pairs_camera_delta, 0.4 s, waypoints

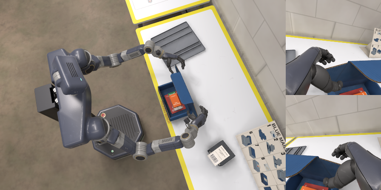R 318 92 1369, -13 -51 85, 95 -31 -5, 67, tips 15 6 124, 21 86 125, 4 91 125, -13 91 122, -28 104 102. L 226 -167 1470, 39 87 30, -92 40 1, 61, tips 15 -11 124, 21 -84 125, 4 -90 125, -12 -91 122, -28 -104 102. Base. Camera 2353, -10 -33 -94

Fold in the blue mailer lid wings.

R: position x=-1 y=-2 z=+3 grip=-15 thumb thumb_x=+0 thumb_y=+7 thumb_z=+0 index index_x=+0 index_y=-8 index_z=+0 middle middle_x=+0 middle_y=-8 middle_z=+0 ring ring_x=+0 ring_y=-8 ring_z=+0 little little_x=+0 little_y=+0 little_z=+0 | L: position x=+1 y=+4 z=+1 grip=-13 thumb thumb_x=+0 thumb_y=-4 thumb_z=+0 index index_x=+0 index_y=+8 index_z=+0 middle middle_x=+0 middle_y=+8 middle_z=+0 ring ring_x=+0 ring_y=+8 ring_z=+0 little little_x=+0 little_y=+0 little_z=+0 | base forward=+0 left=+0 turn_left=+0.0
